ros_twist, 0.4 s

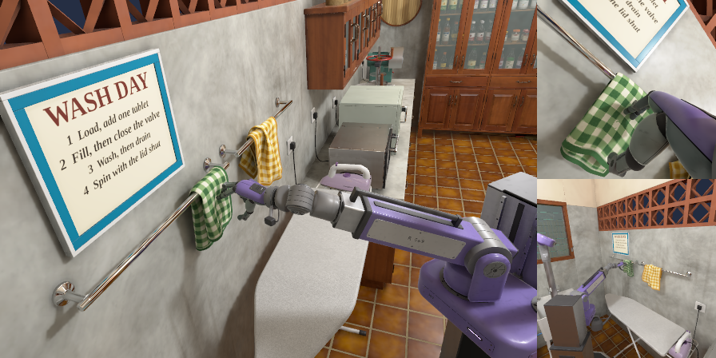R 631 -383 1315, 44 -56 -71, 43 -56 71, 70, tips 15 5 122, 24 91 123, 6 90 123, -9 32 79, -18 32 70. Camera 845 493 1879, -32 -82 -48, -91 41 -9

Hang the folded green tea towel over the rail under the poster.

twist: {linear: {x: -0.036, y: 0.042, z: 0.028}, angular: {x: 0.01, y: 0.01, z: 0.00}}
gripper: {position: 0.070}
thumb: {thumb_x: 0.000, thumb_y: 0.000, thumb_z: 0.000}
index: {index_x: 0.000, index_y: 0.000, index_z: 0.000}
middle: {middle_x: 0.000, middle_y: 0.000, middle_z: 0.000}
ring: {ring_x: 0.000, ring_y: 0.000, ring_z: 0.000}
little: {little_x: 0.000, little_y: 0.000, little_z: 0.000}
